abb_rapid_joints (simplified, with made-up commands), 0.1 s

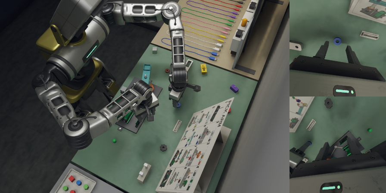R joints 103 29 -104 107 -81 79 -73, 404 -77 149, 0 0 -100, -51 -86 0, 57. L joints 94 26 -113 88 -86 69 62, 473 109 54, 0 0 -100, 1 -100 0, 56. Torso joints 400. Base. Camera 739 -546 1231, -31 43 -85, 88 48 -7
T_ROB_R: MoveAbsJ [102.9,28.6,-104.4,106.6,-81.4,78.8,-73.4], v10, fine, tool0;
T_ROB_R: g_MoveTo 57.2;
T_ROB_L: MoveAbsJ [93.7,25.8,-112.6,88.4,-85.8,69.3,61.5], v10, fine, tool0;
T_ROB_L: g_MoveTo 55.6;
Set_torso [399.8];
Set_base [0.0,0.0,0.0];

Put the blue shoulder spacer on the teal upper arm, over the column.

T_ROB_R: MoveAbsJ [100.0,29.5,-104.6,97.7,-82.5,79.1,-92.3], v400, fine, tool0;
T_ROB_L: MoveAbsJ [93.7,25.9,-112.6,88.5,-85.8,69.3,61.5], v10, fine, tool0;
